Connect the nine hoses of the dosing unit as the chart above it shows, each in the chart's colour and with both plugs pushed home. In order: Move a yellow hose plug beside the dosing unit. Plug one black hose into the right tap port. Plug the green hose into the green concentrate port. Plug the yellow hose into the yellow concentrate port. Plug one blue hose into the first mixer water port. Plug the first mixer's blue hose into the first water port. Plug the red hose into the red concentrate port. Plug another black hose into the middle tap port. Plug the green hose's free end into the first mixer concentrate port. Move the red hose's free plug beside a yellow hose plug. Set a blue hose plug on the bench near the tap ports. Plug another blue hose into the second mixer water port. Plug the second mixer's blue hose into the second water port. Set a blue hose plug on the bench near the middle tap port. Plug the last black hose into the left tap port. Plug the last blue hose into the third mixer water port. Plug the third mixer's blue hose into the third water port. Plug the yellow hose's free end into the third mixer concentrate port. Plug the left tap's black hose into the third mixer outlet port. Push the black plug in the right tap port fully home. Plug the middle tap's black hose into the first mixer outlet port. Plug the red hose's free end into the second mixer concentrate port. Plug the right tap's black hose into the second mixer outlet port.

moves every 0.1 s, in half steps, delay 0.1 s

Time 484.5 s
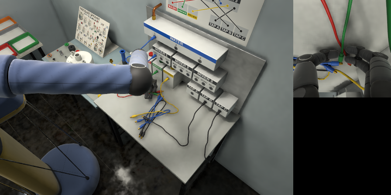C553 R498788475532595501531489595016t500480659i515518660m485518660e483647382

R498504500
R496496500
Ri500501501
R498496500
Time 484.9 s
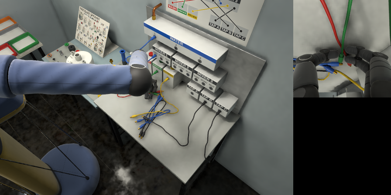C553 R498789475532595501531488594015t500480659i515518660m485518660e483648382

hold
hold
hold
hold
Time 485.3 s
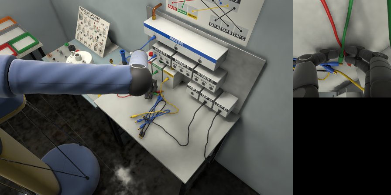C553 R498789475532595501531488594016t500480659i515518660m485518660e483648382

hold
hold
Rt500503500i500497500m500497500
Rt500505500i500495500m500495500
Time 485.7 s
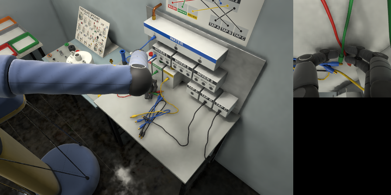C553 R498789475532595501531488594015t500480659i515518660m485518660e483648382

Rt500505500i500495500m500495500
Rt500504500i500495500m500495500
Rt500504500i500495500m500495500
Rt500498500i500495500m500498500
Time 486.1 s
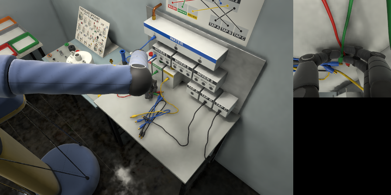C553 R498789475532595501531488594005t500485659i515513660m485513661e483648382

Ri500495500m500500499
Ri500494500
Ri500495500
Ri500495500
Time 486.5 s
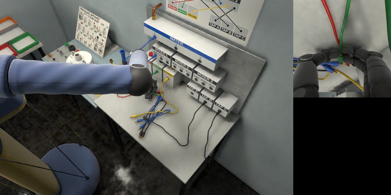C553 R498788475532595501531488594005t500483659i515508660m485513660e483648382

Rt500502499i500499499m500499500
Rt500504498i500498498m500498499
Rt500505498m500497499
hold
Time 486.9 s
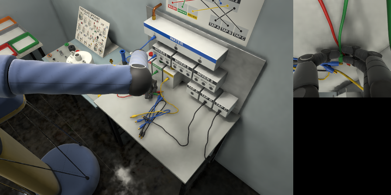C553 R498788475532595501531488594004t500484659i515507660m485512660e483648382

Ri500497499
Rt500504498
Ri500496498m500497498
R498496500t500505497m500496498
R496496500t500506497i500495498
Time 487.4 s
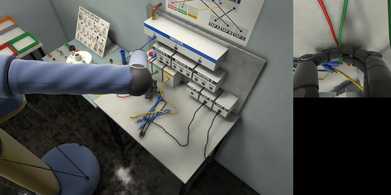C553 R498788475532595501531488594003t500484659i515508660m485512660e483648382

R496494500t500504498i500496499m500497499
R492490500t500503499i500498499m500498499
R490486500500502502500i500497499
R486486498500504502500
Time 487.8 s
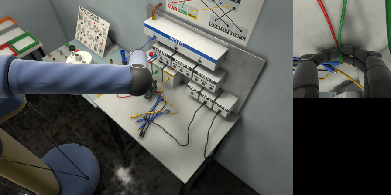C553 R497788475532595501531488594003t500484659i515507660m485513660e483647382

R484488498502504504500
R484492498502504504500m500497499
R488494498
hold
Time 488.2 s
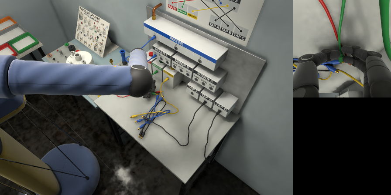C553 R494786475530596501534488593003t500484659i515507661m485513660e484647381

R496496500
hold
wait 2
R492496496500504500500
R486496492500510500500
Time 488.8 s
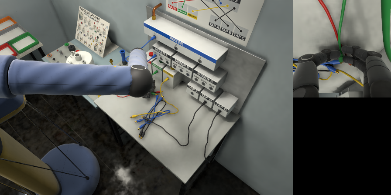C553 R494786475530596501534488593003t500484659i515507661m485512660e484647381

R478496486498514500500
R470496483498518500500
R466496483498520500500
R468496479498520500500e496508506
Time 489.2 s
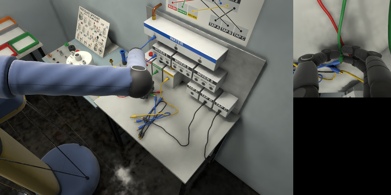C553 R490786472529596498543489590003t500484659i515507661m485513660e483649381

R470498477498518500500t500504498
R471498475498518500500m500497498
R471502473498518500500
R475504472498516500500
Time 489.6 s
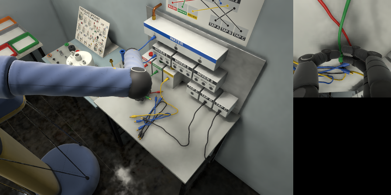C553 R484786467528596493555489583003t500484659i515507661m485512660e483650380

R480510480498512500500m500497499
R486510490498508500500
R492506498
hold
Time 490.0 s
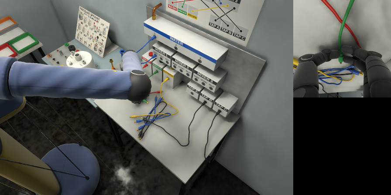C553 R480788462528596490563490577003t500484659i515507661m485512661e482653380

hold
hold
Rt500501499i500502499m500500499
Rt500495500i500510499m500506499
Rt500491501i500515499m500510499
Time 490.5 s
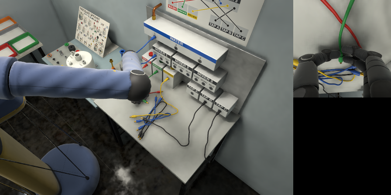C553 R480788462528596489563490577003t500484659i515508661m485512661e482653380

Rt500492500i500513500m500510500
hold
hold
hold
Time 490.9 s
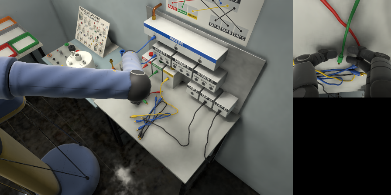C553 R480788462528596489563490577023t500476659i515522660m485522660e482653380

hold
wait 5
R498496500502500502500
R500494498504500508500
R502494496506500514500
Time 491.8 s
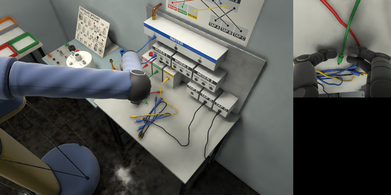C553 R480788462527596490563490577025t500476659i515523660m485523660e482653379

R504494496506498518500e507490464
R504496496506498518500
R504496496506498518500
R502496494506500516500
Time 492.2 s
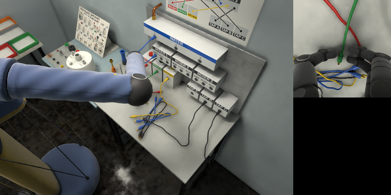C553 R481788462516599494563494577025t500476659i515523660m485523660e483651373

R502494498504500510500
hold
hold
hold
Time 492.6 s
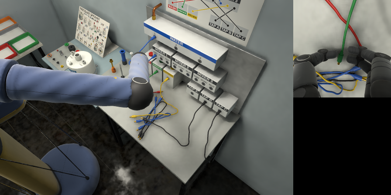C553 R482788461508600497563497577025t500476659i515523660m485523660e484651369

R498498498500504500500
R500500496500510500500
R500500494498514500500
R500498494498516500500
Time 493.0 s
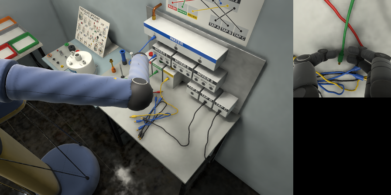C553 R482788461508600496567498574025t500476659i515523660m485523660e484651368

R500498498498516502500
R502500496498516502500
R502500496498514500500
R500502494500514500500
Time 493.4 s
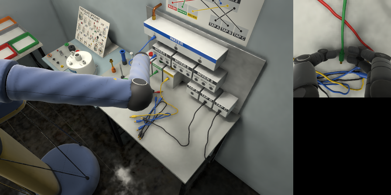C553 R483788460506600494575499566025t500476659i515523660m485523660e483653369

R500504496500512500500
R498506498
R498506502
R498508500
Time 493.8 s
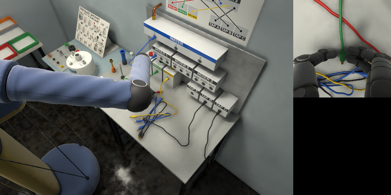C553 R483790459506600493579499561025t500476659i515522659m485523660e483654369

R496496500
hold
R498496500
hold
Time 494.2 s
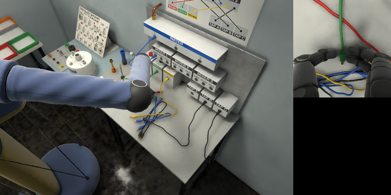C553 R483790459506600494579499561025t500476659i515523659m485523660e483654368

Ri500501501
hold
Rt500506500i500496501m500495500
Rt500505500
Rt500505500i500495500m500495500
Rt500503500i500495500m500495500
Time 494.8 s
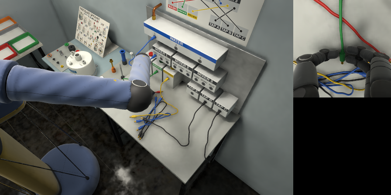C553 R483789459506600493579499561017t500480659i515520660m485519660e483654368

Rt500503500i500495500m500495500
Rt500503500i500495500m500495500
R498498500t500498500i500495500m500501500
Ri500495500
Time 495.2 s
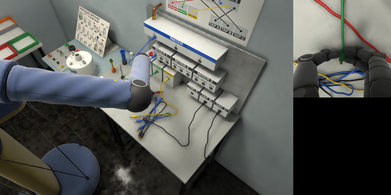C553 R483789459506600493579499561010t500482659i515514660m485516661e483654368

Rt500500499i500500499m500499499
Rt500504499i500500499m500496499
Rt500505498i500500499
R498498500
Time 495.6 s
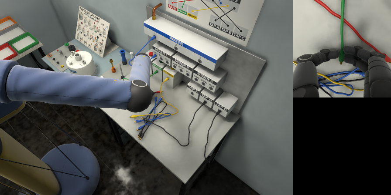C553 R483790459506600493579499561010t500482659i515513659m485515660e483654369

R498500500m500497499
hold
hold
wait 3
R498494500i500498499m500496498
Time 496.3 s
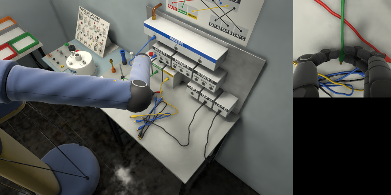C553 R483790459506600493579499561009t500482658i515513659m485515660e483654369

R496492500t500506497i500496498m500494497
R498488500t500508497i500494498m500493497
R498484500t500508496
R498484500m500493497
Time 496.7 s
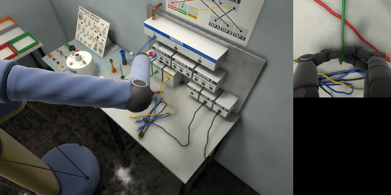C553 R483788459506600493579499561008t500483658i515513659m485515660e483654368

R496490500i500494497
R496494500
hold
hold
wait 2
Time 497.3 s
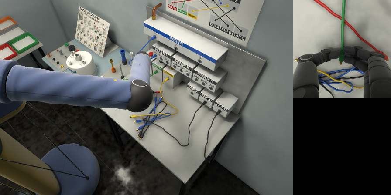C553 R483787459506600493579499561008t500483658i515512660m485515660e483653368

hold
hold
hold
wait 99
R500488498500496500500
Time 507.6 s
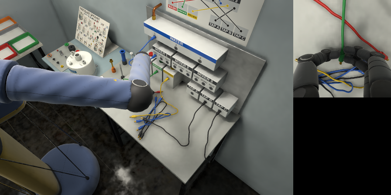C553 R483787459506600493579499561007t500484658i515512660m485515660e483653368

R504478496500490500500
R506468496500484500500
R508460494502478498500
R510452494502472496500
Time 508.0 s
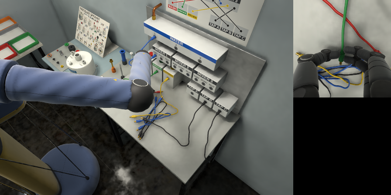C553 R484783458506600494573499568007t500484658i515512660m485515660e484651366

R512448494502468496500
R512452498502466498500e510464480
R512456500504466498500
R512458500504466496500
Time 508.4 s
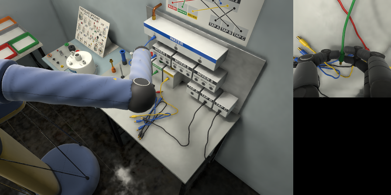C553 R488773457510599498555496583007t500484658i515513660m485514660e486643361

R512460502504466496500
R512460504504468498500
R512460504504468498500
R510460506506466496500
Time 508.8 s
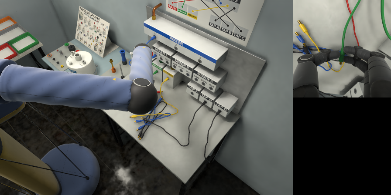C553 R491765458512599504533492594007t500484658i515513660m485514660e487638356

R510464506506466498500e503474474
R512464506506466498500
R512462508506466498500
R510464506506466498500
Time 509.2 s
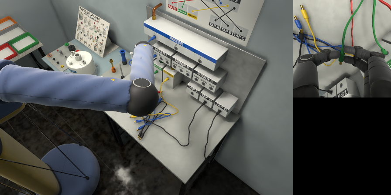C553 R494757459512599511508488599007t500484658i515513660m485514660e488632350

R510464510506466500500
R510464512506466500500
R510464512508468500500
R508466514508468500500e500482482
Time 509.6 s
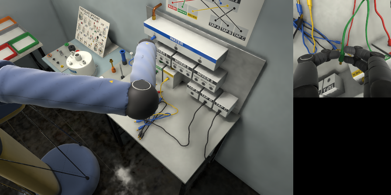C553 R496750461509598518483484597007t500484658i515513660m485514660e488628345

R508466518508466500500
R508468522508466502500
R508470524506466502500
R511470530508468502500
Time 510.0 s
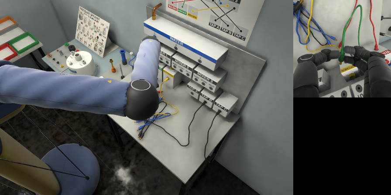C553 R498744466503597525460478589007t500484658i515513660m485514660e488624342

R513472534508468502500
R511476538508466504500
R509476544508466504500e505490534
R509478554508468504500
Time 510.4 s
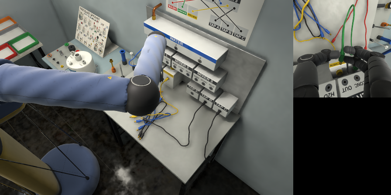C553 R501739473494595530440472575007t500484658i515512660m485514660e489623345

R511480560506470504500
R509488562504478502500
R507490556502486500500
R503494542
